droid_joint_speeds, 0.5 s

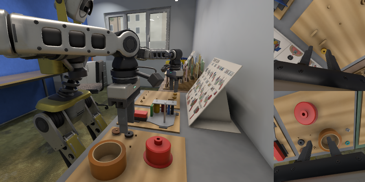R joints 95 61 -99 111 -89 85 -131, 410 -268 123, 0 0 -100, 1 -100 0, 44. L joints 71 45 -73 84 -103 92 72, 506 262 74, 0 0 -100, -57 82 0, 39. Torso joints 380. Base. Camera 542 -583 323, -29 91 -30, 95 30 -2

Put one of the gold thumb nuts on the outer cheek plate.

[0.00, 0.00, 0.00, 0.00, 0.00, 0.00, 0.00, 0.60, -0.02, 0.07, 0.02, -0.12, 0.01, -0.04, -0.02, 0.64, 0.000, 0.000, 0.000, 0.000]
